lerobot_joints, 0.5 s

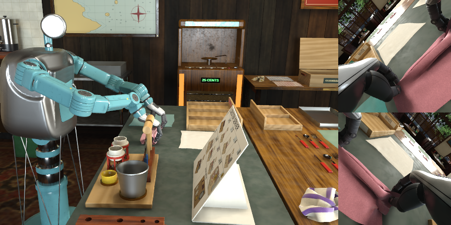R joints 76 25 -87 85 38 -68 70, 588 -108 25, -2 -2 -100, 100 -2 -2, 1, tips 16 47 121, 21 62 124, 4 64 124. L joints 64 20 -68 80 30 -69 51, 603 86 23, 0 2 -100, -99 12 0, 1, tips 16 -43 121, 21 -59 124, 4 -60 124. Torso joints 325. Base. Camera 747 -1573 601, -5 96 -28, 100 5 1
{"right_j1.pos": 76.5, "right_j2.pos": 25.2, "right_j3.pos": -87.5, "right_j4.pos": 84.9, "right_j5.pos": 38.4, "right_j6.pos": -68.4, "right_j7.pos": 70.4, "right_grip.pos": 1, "right_thumb_x.pos": 16.1, "right_thumb_y.pos": 47.4, "right_thumb_z.pos": 121.1, "right_index_x.pos": 20.9, "right_index_y.pos": 62.3, "right_index_z.pos": 124.4, "right_middle_x.pos": 4.4, "right_middle_y.pos": 64.5, "right_middle_z.pos": 123.8, "left_j1.pos": 64.2, "left_j2.pos": 20.0, "left_j3.pos": -68.2, "left_j4.pos": 80.1, "left_j5.pos": 30.0, "left_j6.pos": -69.0, "left_j7.pos": 50.7, "left_grip.pos": 1, "left_thumb_x.pos": 16.0, "left_thumb_y.pos": -43.5, "left_thumb_z.pos": 121.2, "left_index_x.pos": 21.0, "left_index_y.pos": -58.9, "left_index_z.pos": 124.1, "left_middle_x.pos": 4.1, "left_middle_y.pos": -59.6, "left_middle_z.pos": 123.7, "t1.pos": 324.6, "forward.pos": 0.0, "left.pos": 0.0, "turn_left.pos": 0.0}

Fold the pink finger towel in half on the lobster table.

{"right_j1.pos": 78.6, "right_j2.pos": 25.9, "right_j3.pos": -85.9, "right_j4.pos": 87.0, "right_j5.pos": 40.5, "right_j6.pos": -71.2, "right_j7.pos": 69.3, "right_grip.pos": 0, "right_thumb_x.pos": 17.0, "right_thumb_y.pos": 52.9, "right_thumb_z.pos": 118.9, "right_index_x.pos": 20.6, "right_index_y.pos": 55.5, "right_index_z.pos": 122.4, "right_middle_x.pos": 4.5, "right_middle_y.pos": 63.5, "right_middle_z.pos": 123.1, "left_j1.pos": 66.0, "left_j2.pos": 20.4, "left_j3.pos": -66.9, "left_j4.pos": 82.4, "left_j5.pos": 31.6, "left_j6.pos": -72.2, "left_j7.pos": 50.1, "left_grip.pos": 0, "left_thumb_x.pos": 16.5, "left_thumb_y.pos": -48.1, "left_thumb_z.pos": 119.2, "left_index_x.pos": 20.6, "left_index_y.pos": -52.1, "left_index_z.pos": 121.6, "left_middle_x.pos": 4.3, "left_middle_y.pos": -58.7, "left_middle_z.pos": 123.2, "t1.pos": 324.6, "forward.pos": 0.0, "left.pos": 0.0, "turn_left.pos": 0.0}
